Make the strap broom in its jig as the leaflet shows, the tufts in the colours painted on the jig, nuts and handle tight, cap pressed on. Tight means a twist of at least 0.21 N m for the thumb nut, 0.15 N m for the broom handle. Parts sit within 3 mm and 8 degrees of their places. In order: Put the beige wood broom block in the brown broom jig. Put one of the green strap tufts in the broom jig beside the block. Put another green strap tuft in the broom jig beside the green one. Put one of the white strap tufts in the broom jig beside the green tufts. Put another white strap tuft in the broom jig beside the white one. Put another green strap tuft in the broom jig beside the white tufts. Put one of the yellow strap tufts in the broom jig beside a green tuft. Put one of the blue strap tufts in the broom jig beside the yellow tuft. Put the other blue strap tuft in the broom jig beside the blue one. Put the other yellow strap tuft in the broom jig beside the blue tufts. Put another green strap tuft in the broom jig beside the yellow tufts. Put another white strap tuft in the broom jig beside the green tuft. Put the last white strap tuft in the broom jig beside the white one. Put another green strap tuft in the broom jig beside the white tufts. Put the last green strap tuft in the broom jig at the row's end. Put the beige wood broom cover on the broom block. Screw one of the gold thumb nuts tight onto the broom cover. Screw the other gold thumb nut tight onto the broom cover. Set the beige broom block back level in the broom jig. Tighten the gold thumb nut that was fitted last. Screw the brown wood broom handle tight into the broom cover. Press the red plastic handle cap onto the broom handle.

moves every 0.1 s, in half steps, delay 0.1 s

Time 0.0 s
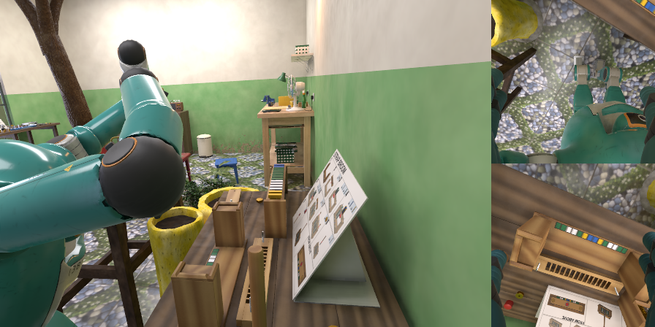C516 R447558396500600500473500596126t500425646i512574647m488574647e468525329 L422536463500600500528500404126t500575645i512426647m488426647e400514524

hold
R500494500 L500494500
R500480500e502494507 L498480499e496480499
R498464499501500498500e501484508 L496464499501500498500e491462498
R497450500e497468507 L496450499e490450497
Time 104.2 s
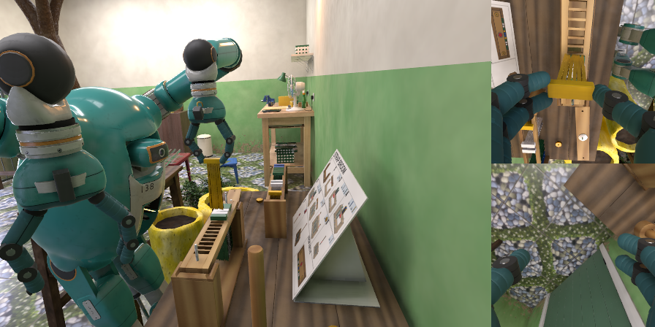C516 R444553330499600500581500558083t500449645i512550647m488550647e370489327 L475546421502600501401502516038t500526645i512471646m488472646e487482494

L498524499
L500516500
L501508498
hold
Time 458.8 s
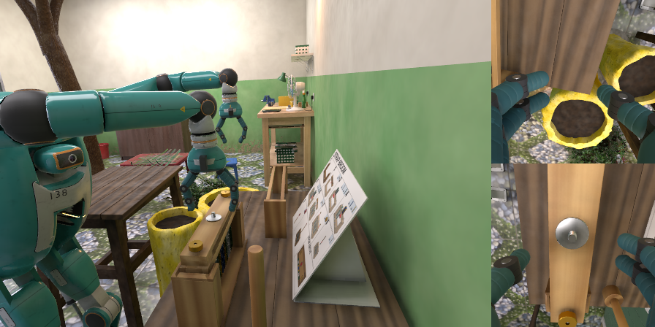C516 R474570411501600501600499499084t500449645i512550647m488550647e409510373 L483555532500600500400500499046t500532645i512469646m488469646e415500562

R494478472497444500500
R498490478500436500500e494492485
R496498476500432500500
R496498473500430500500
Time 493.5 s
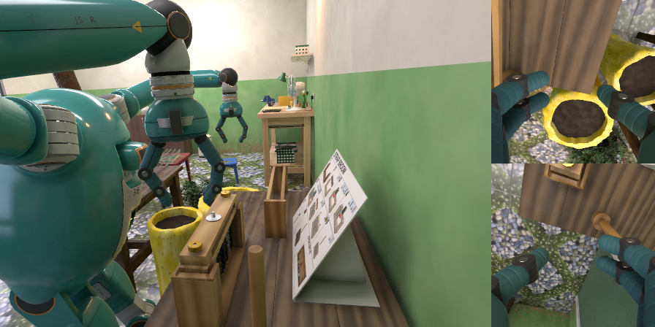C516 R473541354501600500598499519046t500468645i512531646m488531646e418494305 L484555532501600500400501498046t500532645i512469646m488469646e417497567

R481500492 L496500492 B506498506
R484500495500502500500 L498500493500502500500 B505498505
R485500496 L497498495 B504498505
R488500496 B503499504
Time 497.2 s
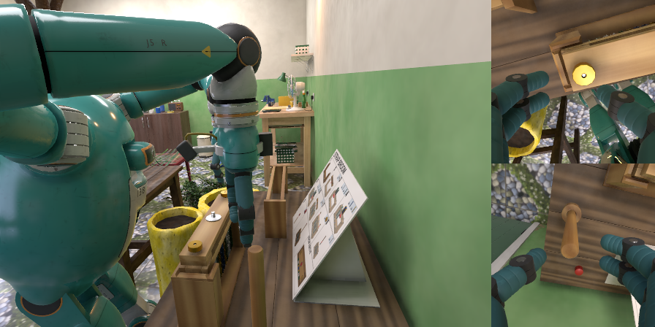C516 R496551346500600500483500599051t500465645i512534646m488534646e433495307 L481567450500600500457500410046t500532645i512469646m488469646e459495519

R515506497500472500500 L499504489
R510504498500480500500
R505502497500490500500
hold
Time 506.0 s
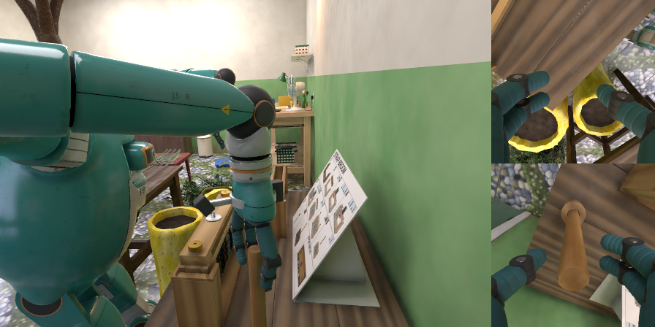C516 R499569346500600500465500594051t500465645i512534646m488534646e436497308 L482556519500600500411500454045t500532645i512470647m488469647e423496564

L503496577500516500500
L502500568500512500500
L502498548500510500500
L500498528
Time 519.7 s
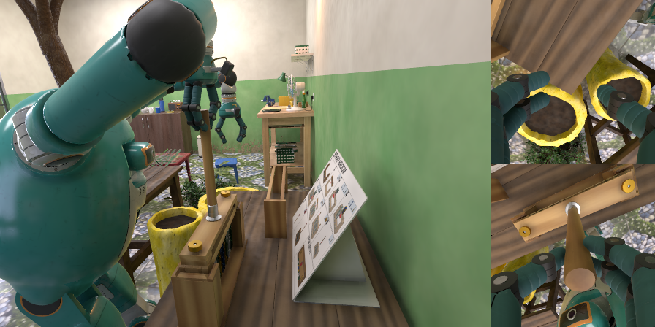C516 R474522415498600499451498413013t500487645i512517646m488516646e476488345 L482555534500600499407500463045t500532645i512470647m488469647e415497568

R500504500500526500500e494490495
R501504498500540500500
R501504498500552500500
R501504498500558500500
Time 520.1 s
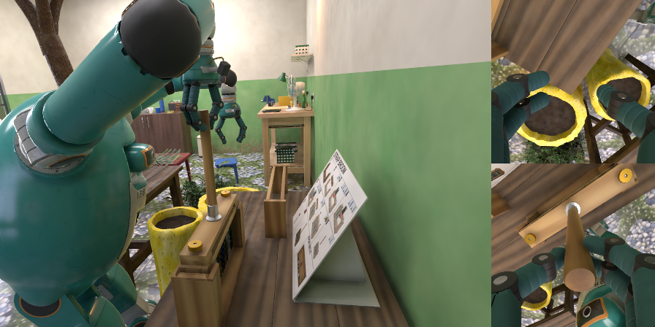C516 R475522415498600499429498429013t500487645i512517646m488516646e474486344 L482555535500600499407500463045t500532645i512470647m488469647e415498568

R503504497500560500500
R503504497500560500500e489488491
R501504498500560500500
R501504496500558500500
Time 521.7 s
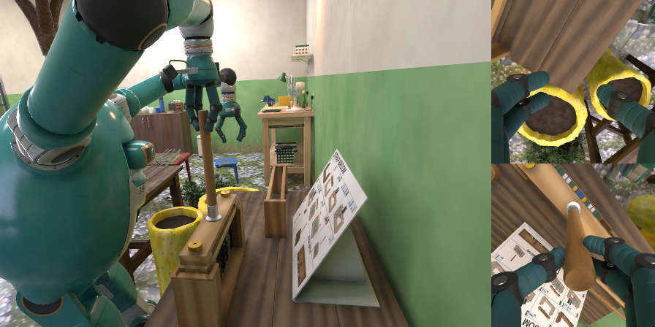C516 R475523413500600502442498581012t500487645i512517646m488516646e466477339 L482555534500600499407500463045t500532645i512470647m488469647e415496568

R498502499500558500500
R497502497500558500500
R498502499500558500500e488488496
R498504499500558500500
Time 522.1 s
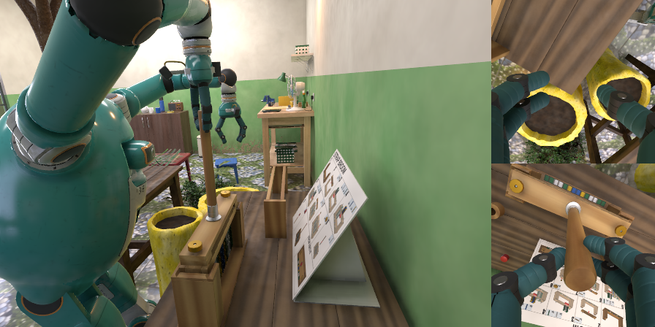C516 R475523413501600502481498598012t500487645i512518646m488516646e464476339 L483555534500600499407500463045t500532645i512470647m488469647e415496568

R497504497500558500500
R497502497500558500500
R497504497500560500500
R496502499500560500500
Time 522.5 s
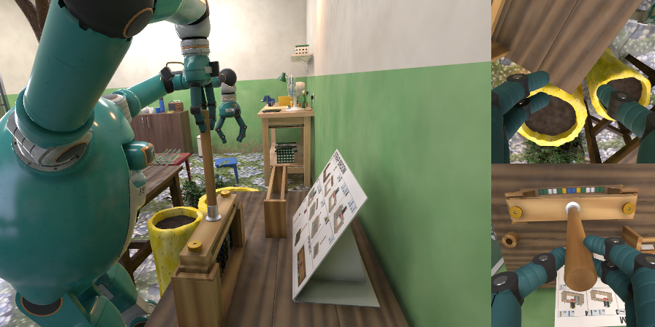C516 R474523413502600502525498597012t500487645i512518646m488516646e463474338 L482555534500600499407500463045t500532645i512470647m488469647e415497568

R498502499500558500500e490486502
R498502499500558500500
R497502500498558499500
R497502500500558500500
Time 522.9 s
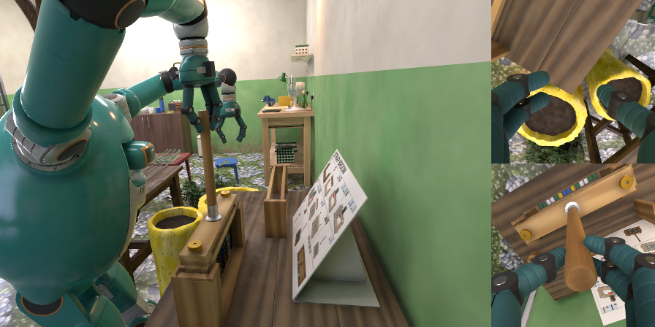C516 R474523413503600501563497577012t500487645i512518646m488516646e461472339 L482555534500600499407500463045t500532645i512470647m488469647e415497568

R497504500500558500500
R497504500500558500500
R497502500499558502500e492486507
R499502502499558502500
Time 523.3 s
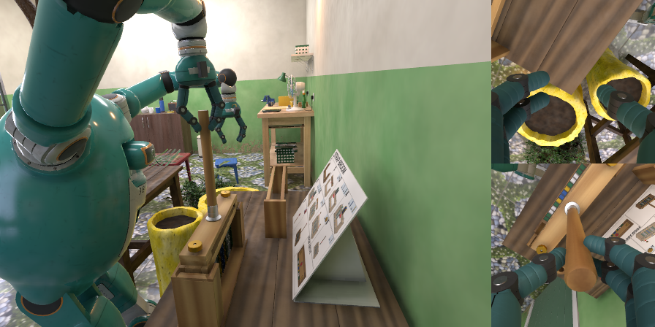C516 R473523413503600500590498544012t500487645i512518646m488516646e460470339 L482555534500600499407500463045t500532645i512470647m488469647e415497568

R499502502500558500500
R499502502500558500500
R500502500500558500500
R499502502500558500500e491486505
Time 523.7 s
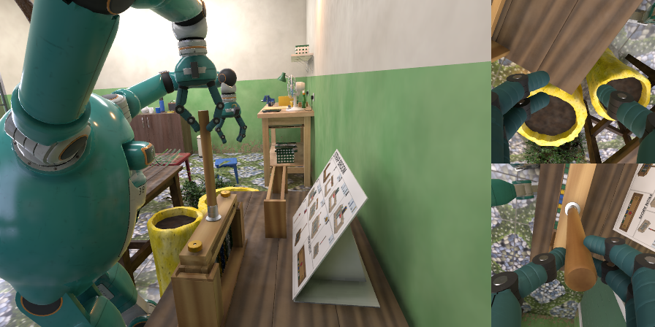C516 R473523414503600499600497502012t500487645i512518646m488516646e459468341 L482555534500600499407500463045t500532645i512470647m488469647e415497568

R499502502500558500500
R499502502500558500500
R500502500500558500500
R500502500499558502500
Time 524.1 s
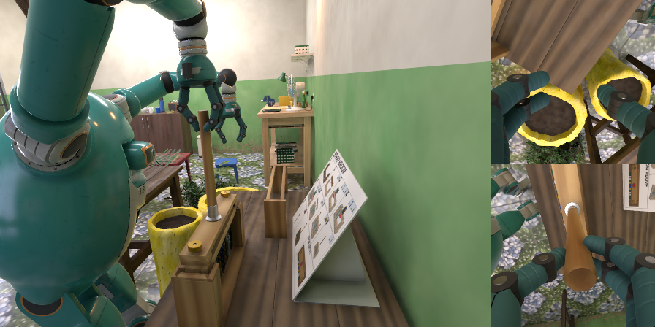C516 R473523414502600499594497465012t500487645i512518646m488516646e458466341 L482555534500600499407500463045t500532645i512470647m488469647e415497568

R500502500499558502500e503498505
R502502501500558500500
R502502501500558500500
R502502501500560500500
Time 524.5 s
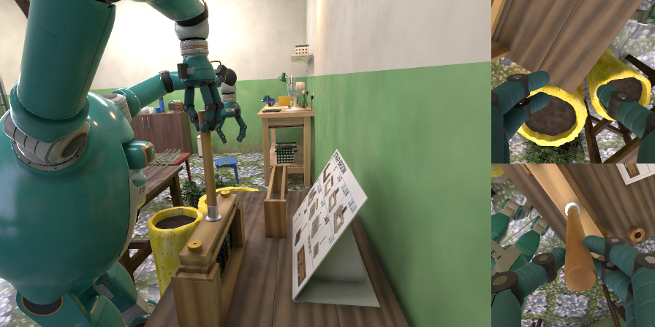C516 R473523415501600498567498426012t500487645i512518646m488516646e458464343 L482555534500600499407500463045t500532645i512470647m488469647e415496568

R502502501500558500500
R502502501500546500500
R500502500500532500500
R500502500500518500500
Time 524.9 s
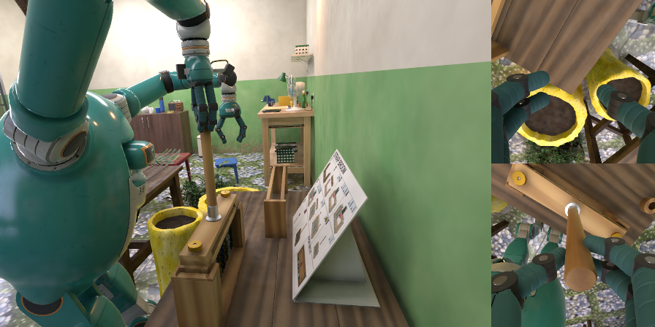C516 R473523415500600498538498407012t500487645i512518646m488516646e457463343 L482555534500600499407500463045t500532645i512470647m488469647e415496568

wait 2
Rt500518491i500485494m500485494
Rt500506497i500495498m500495498
Rt500499500i500501500m500501500
Rt500498500i500502500m500502500
Rt500497500i500503500m500503500
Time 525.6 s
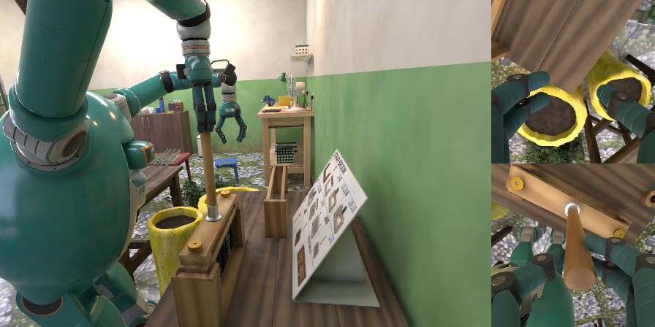C516 R473523415500600498534498406016t500485645i512519646m488517646e457463344 L482555534500600499407500463045t500532645i512470647m488469647e415496568

R500502500t500496500i500504500m500504500
Rt500485500i500513500m500513500
Rt500483500i500515500m500515500
Ri500510500m500511500
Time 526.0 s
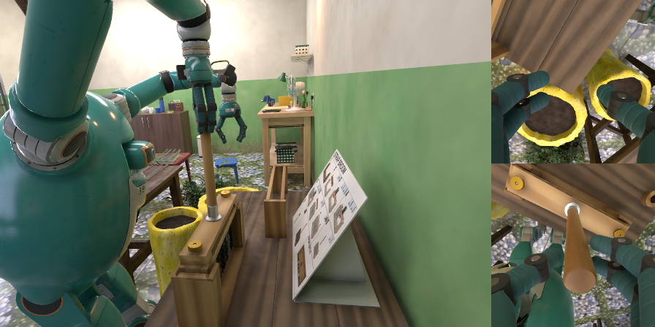C516 R473523415500600498535498406038t500473645i512530646m488527646e457463344 L482555534500600499407500463045t500532645i512470647m488469647e415496568

Rt500493500i500503500
R500500500
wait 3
R500500500500482500500
R498500499500460500500
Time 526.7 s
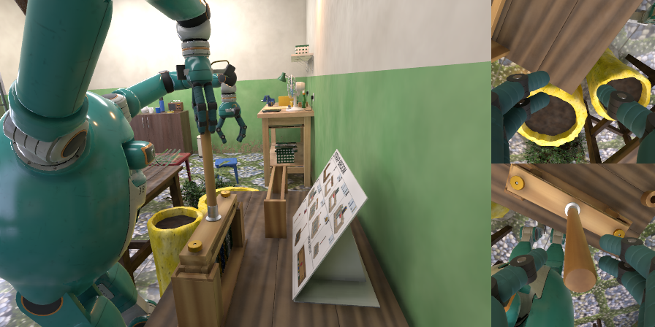C516 R473523415500600498535498406049t500466645i512533646m488533646e457463343 L482555534500600499407500463045t500532645i512470647m488469647e415496568

R498500496500438500500
R498500496499422502500e505512494
R500498497500414503500
R500498497502412501500
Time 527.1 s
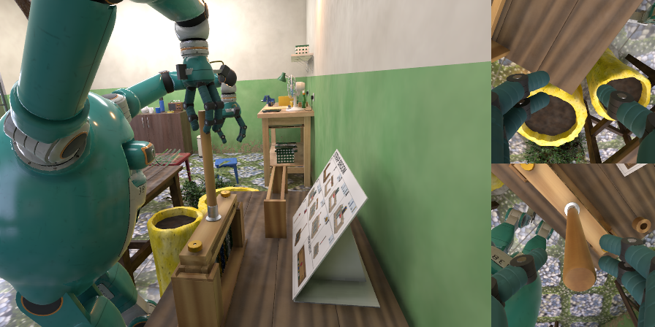C516 R473523414501600498576498435049t500466645i512533646m488533646e459466342 L482556534500600499407500463045t500532645i512470647m488469647e416497568

R500496497502412501500e508512491
R501500496499412502500
R503500497500410500500
R503502497500412500500
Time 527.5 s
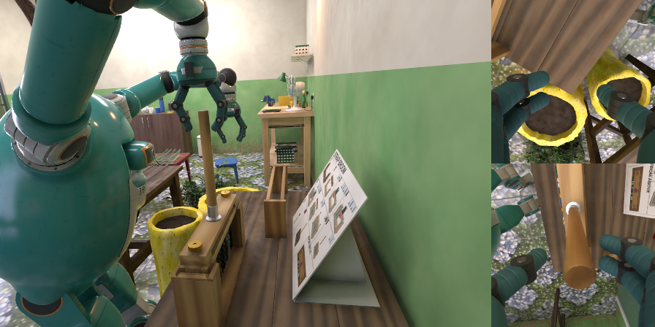C516 R473522414501600499599499487049t500466645i512533646m488533646e460468341 L482555534501600499407500463045t500532645i512470647m488469647e415496568

R503498497499412502500e507512495
R501498498499412502500
R501500498499412502500
R503500497500412500500
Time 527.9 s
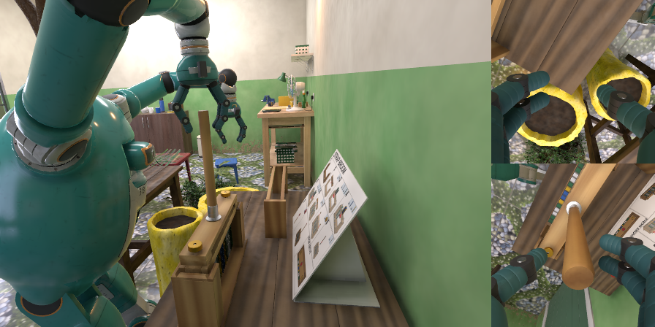C516 R473522413501600499582499557049t500466645i512533646m488533646e463473340 L482555534500600499407500463045t500532645i512470647m488469647e415497568

R504500498500410500500e507512498
R503500500499410502500
R503500500499412502500
R503500500500412500500
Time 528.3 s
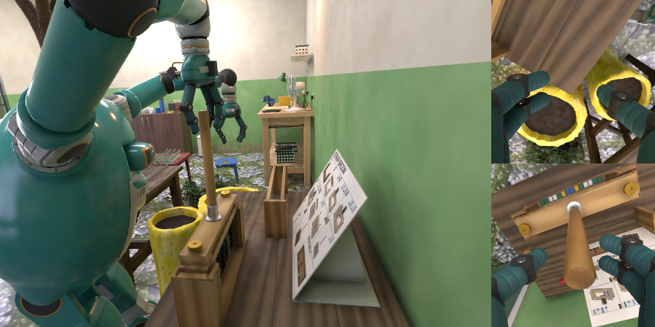C516 R474522413501600500530500595049t500466645i512533646m488533646e465476340 L482555534500600499407500463045t500532645i512470647m488469647e415497568

R502502501500412500500e509510502
R502502501499412502500
R503500503500412500500
R503502503500412500500
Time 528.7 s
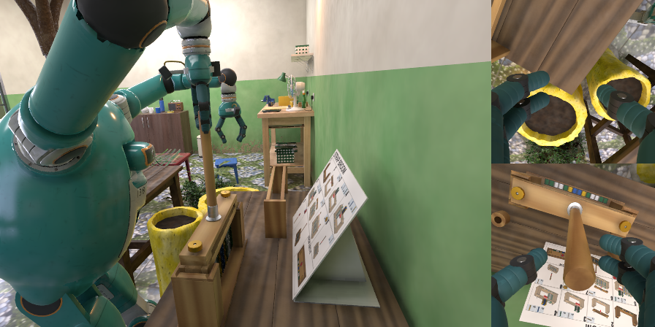C516 R475522413500600500466500594049t500466645i512533646m488533646e467479340 L482555534500600499407500463045t500532645i512470647m488469647e415497568

R503500503500412500500e511510506
R502500504500412500500
R500500503500412500500
R502504501497412500500
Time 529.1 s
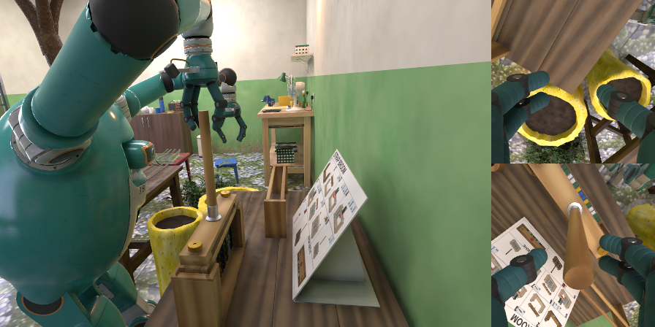C516 R475522414500600501416500554049t500466645i512533646m488533646e470482341 L482555534501600499407500463045t500532645i512470647m488469647e415496568

R502498501498412499500e511512506
R500498503500410500500
R499500502500410500500
R497500503500412500500e512514507
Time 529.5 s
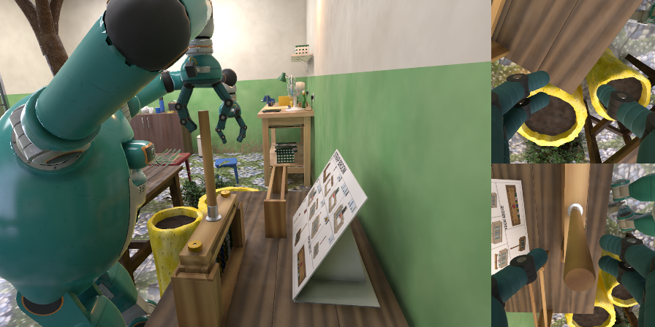C516 R475522414500600500400500491049t500466645i512533646m488533646e473485342 L482555534500600499407500463045t500532645i512470647m488469647e415496568

R497500503500412500500
R497498503499412502500e511512509
R497496503500412500500e500496503
R497500500500414500500
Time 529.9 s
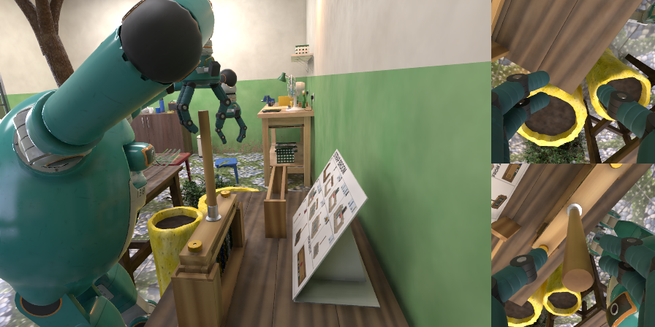C516 R475522415500600500421500438049t500466645i512533646m488533646e475488344 L483555534500600499407500463045t500532645i512470647m488469647e415497568

R498504499499430502500e507510503
R500496500500448500500
R500500500500472500500
hold
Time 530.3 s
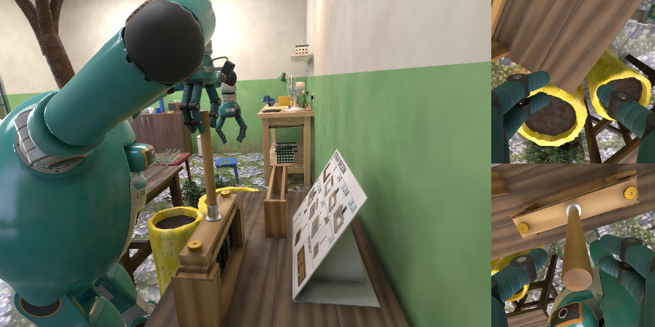C516 R474522415499600500463499407049t500466645i512533646m488533646e475488344 L482555534500600499407500463045t500532645i512470647m488469647e416498568

hold
hold
Rt500504500i500496500m500495500
hold
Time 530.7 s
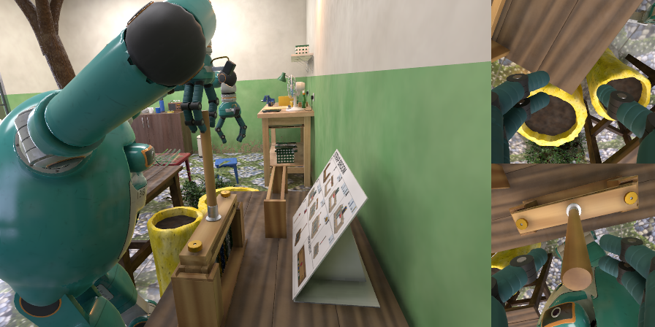C516 R474522415500600500467500406048t500467645i512532646m488532646e476488344 L482555534500600499407500463045t500532645i512470647m488469647e415498568

Rt500504500i500496500
Rt500504500i500496500m500495500
Rt500504500i500496500m500496500
Rt500504500i500496500m500496500
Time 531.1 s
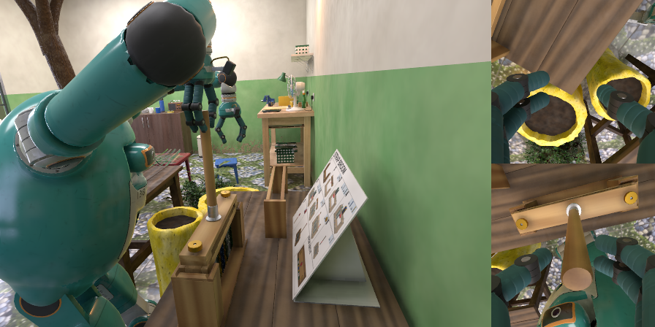C516 R474522415500600500466500406039t500471645i512528646m488527646e476488344 L482555534500600499407500463045t500532645i512470647m488469647e416498568

Rt500504500i500496500m500496500
Rt500504500i500496500m500496500
Rt500504500i500496500m500496500
Rt500504500i500496500m500496500
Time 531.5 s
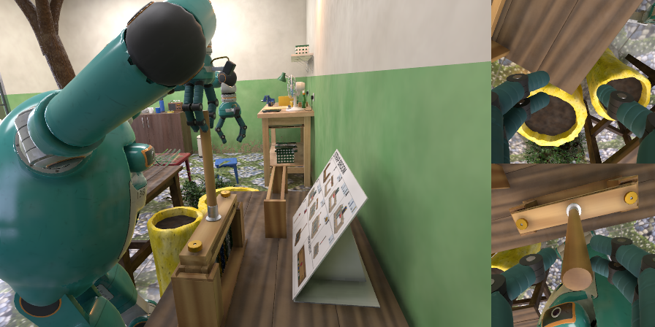C516 R474522415500600500466500406030t500476645i512523646m488522646e476488344 L482555534500600499407500463045t500532645i512470647m488469647e416498568

Rt500504500i500496500m500496500
Rt500504500i500496500m500496500
Rt500504500i500496500m500496500
Rt500504500i500496500m500496500
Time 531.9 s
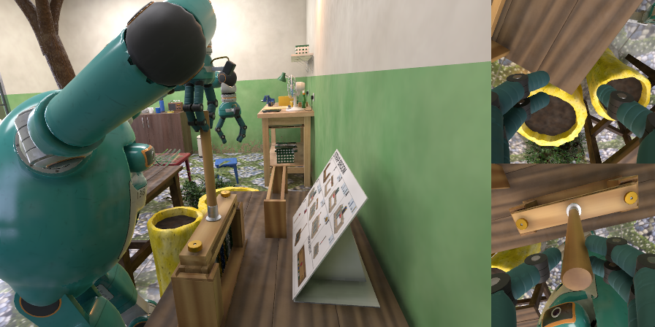C516 R474522415500600500466500406020t500481645i512518646m488518646e476488344 L482555534500600499407500463045t500532645i512470647m488469647e416498568

Rt500504500i500496500m500501500
Rt500499500i500496500m500501500
Rt500504499i500497499m500495499
Rt500514494i500490496m500488496
Rt500516493i500489495m500487495
Rt500516493i500488495m500487495
Rt500516493i500487495m500487495
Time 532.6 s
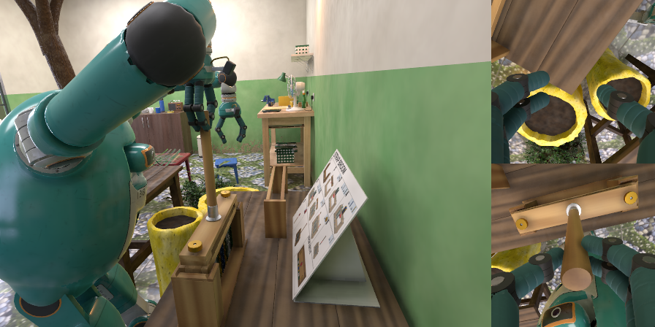C516 R474522415500600500466500406014t500484645i512516646m488516646e476489344 L482555534500600499407500463045t500532645i512470647m488469647e416498568

R500500500500506500500t500517492i500486495m500486495
R500500500500518500500t500518492m500485495
R500500500500532500500
R501500498500546500500t500519491i500486494m500485494
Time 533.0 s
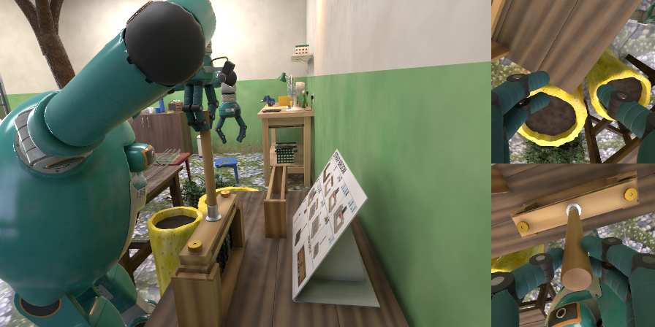C516 R474522415500600500458500409014t500485645i512515646m488516646e475488344 L482555534500600499407500463045t500532645i512470647m488469647e416498568

R501500498500556500500i500485494m500484494
R501500498501558498500t500520491e488486493
R501500498501558498500i500484494
R500500500500558500500t500521490m500483493
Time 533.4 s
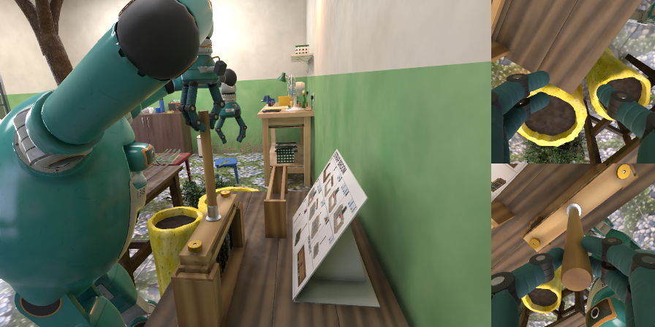C516 R475522414500600500423500437013t500485645i512515646m488516646e473485343 L483555534501600499407500463045t500532645i512470647m488469647e415497568

R500500497499558502500i500484493
R500500500500558500500t500522489i500483493m500482493
R498500499501558498500t500523488i500482492m500481492e488486493
R500500497500558500500 Le502506501
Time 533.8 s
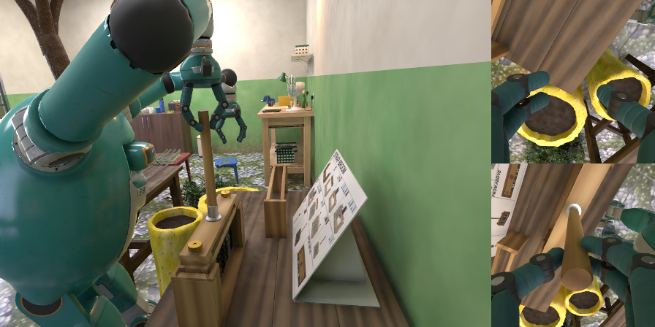C516 R475522414500600500403500475013t500485645i512515646m488515646e472484342 L482555534500600499407500463045t500532645i512470647m488469647e415497568

R500500497500558500500e488486496
R501500498500558500500
R498500499500558500500
R498500499500558500500
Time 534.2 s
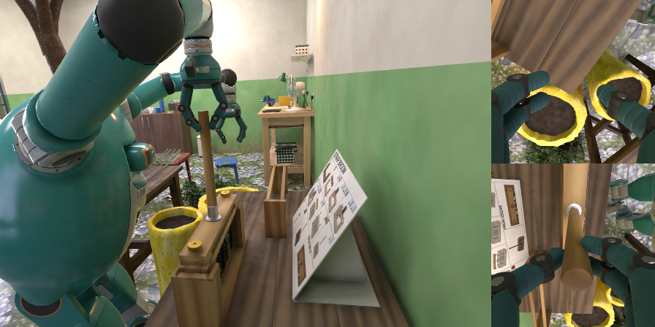C516 R475522414500600500402500518013t500485644i512515646m488515646e470481341 L482555535500600499407500463045t500532645i512470647m488469647e415498568

R498500499500558500500
R498500499498556499500e490486497
R498498499498556499500
R498498499501558498500
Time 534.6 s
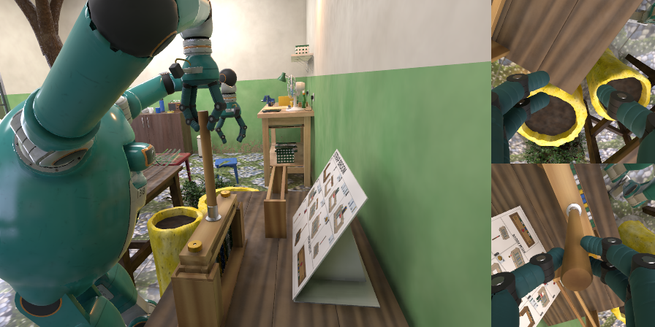C516 R474522414500600500418500557013t500485644i512515646m488515646e468479341 L482555534500600499407500463045t500532645i512470647m488469647e416498568

R498498499501558498500
R498498499500558500500
R498498499500558500500e490488500
R500498500500558500500
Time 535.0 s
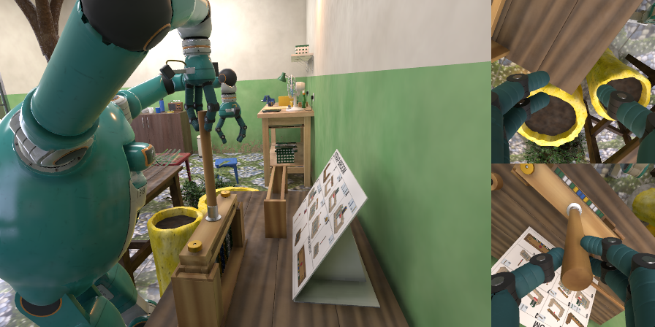C516 R474522414501600500449500586013t500485644i512515646m488515646e466477340 L483555534500600499407500463045t500532645i512470647m488469647e416498568

R498498499500558500500
R498498499500558500500
R498500499500558500500
R498498499500556500500e488486498
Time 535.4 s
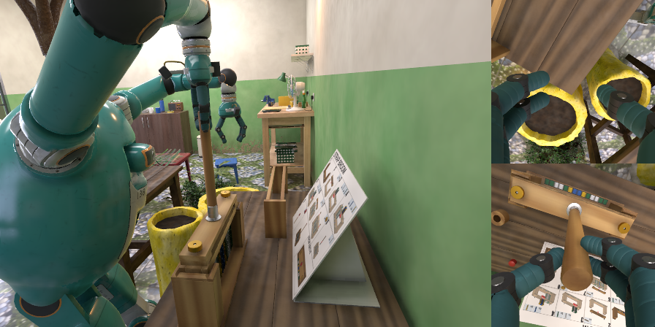C516 R474522413501600500490500599013t500485644i512515646m488515646e465476340 L482555534500600499407500463045t500532645i512470647m488469647e416498569

R498498499500556500500
R497500500500558500500
R497500500500558500500
R499500502500558500500
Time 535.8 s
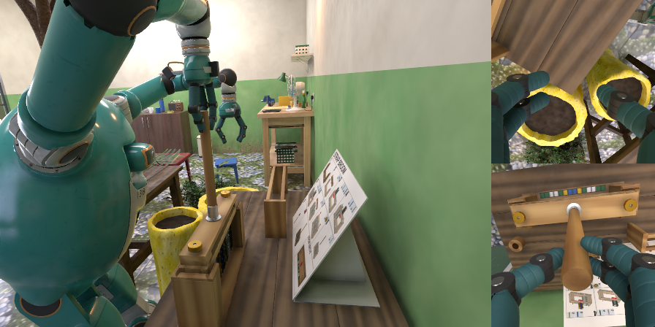C516 R474522413501600500527500596013t500485644i512515646m488515646e464474340 L482555534500600499407500463045t500532645i512470647m488469647e416498569

R499498502500558500500
R497498500500558500500e489486501
R497498500500558500500
R499498502500558500500
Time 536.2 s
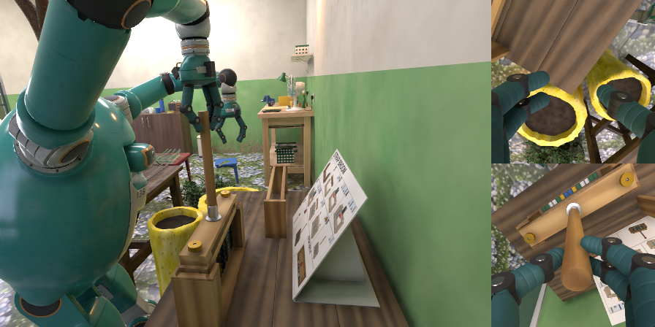C516 R474522414501600500564500576013t500485644i512515646m488515646e462472340 L483555534500600499407500463045t500532645i512470647m488469647e416498569

R499500502500558500500
R499500502500558500500
R499498502500558500500e490488502
R500498500500558500500
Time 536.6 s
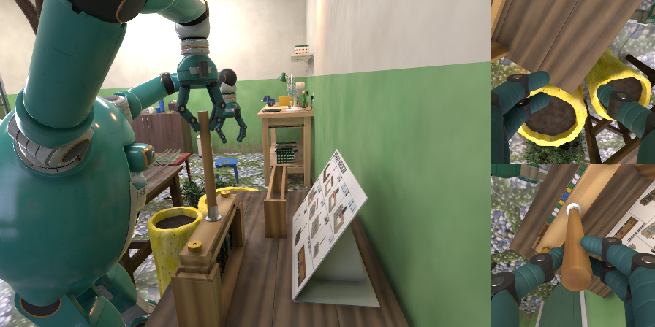C516 R473523414501600499593500537013t500485644i512515646m488515646e460470341 L483555534500600499407500463045t500532645i512470647m488469647e416498569

R500498500500558500500
R499498502500556500500
R499498502500558500500
R499498502500558500500e489486504
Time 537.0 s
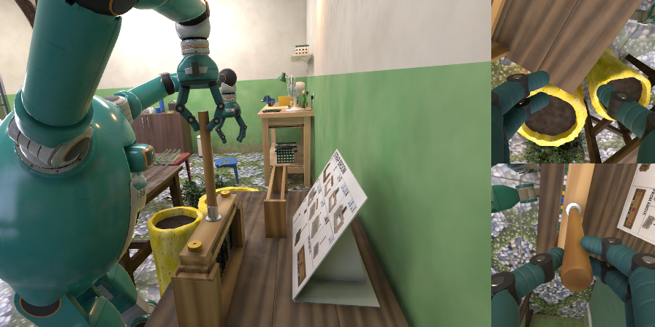C516 R473523414500600499600500495013t500485644i512515646m488515646e459468341 L482555534500600499407500463045t500532645i512470647m488469647e416498569

R499498502500558500500e496492502
R500498500500556500500
R502498501500556500500
R502498501500558500500
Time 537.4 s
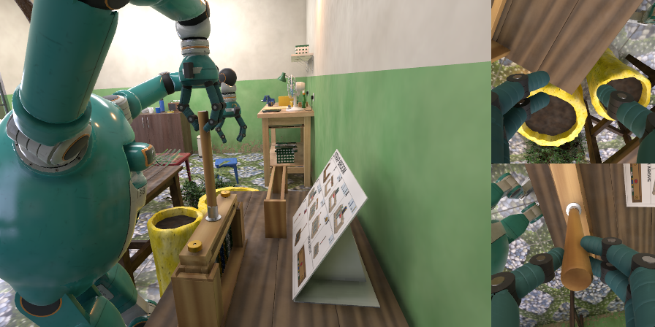C516 R474523414500600499589500455013t500485644i512515646m488515646e458466342 L483555534500600499407500463045t500532645i512470647m488469647e416498568

R500498503501558498500e502504501
R500498503501558498500
R502498501500558500500
R502498501500558500500
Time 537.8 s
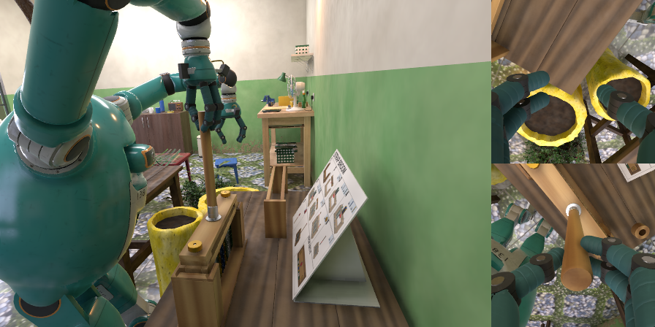C516 R474523415500600499562499422013t500485644i512515646m488515646e458466342 L483555534500600499407500463045t500532645i512470647m488469647e416499569

R502498501500552500500
R502498501500540500500
R500498503500526500500
hold
